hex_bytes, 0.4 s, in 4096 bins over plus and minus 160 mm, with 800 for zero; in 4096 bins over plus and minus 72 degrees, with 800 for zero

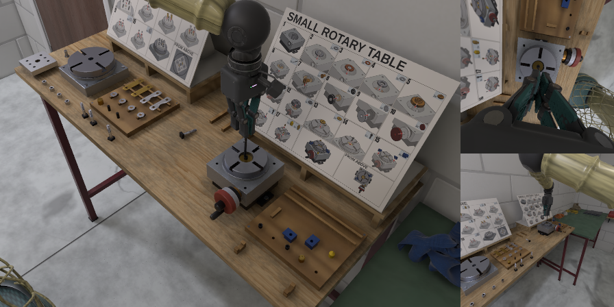R 28 601 677, 0 100 0, -79 0 -61, 4. Base. Camera 1650, 0 71 70, 100 0 0

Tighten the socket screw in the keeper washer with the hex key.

81684D8008048034A0FFF800800800
